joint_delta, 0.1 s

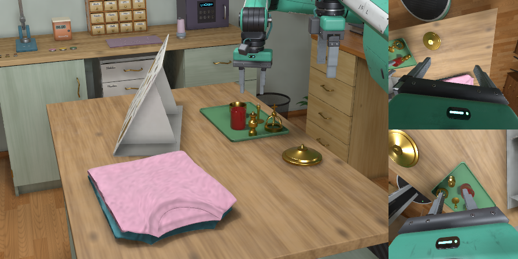R joints 97 7 -93 91 -83 87 4, 530 91 154, 0 0 -100, 98 -18 0, 48. L joints 101 79 -67 126 113 -115 53, 379 387 308, 0 0 -100, 0 100 0, 110. Torso joints 567. Camera 639 1604 646, 4 -92 -38, -100 -4 -2

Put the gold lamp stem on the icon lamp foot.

R477500486505479479499500
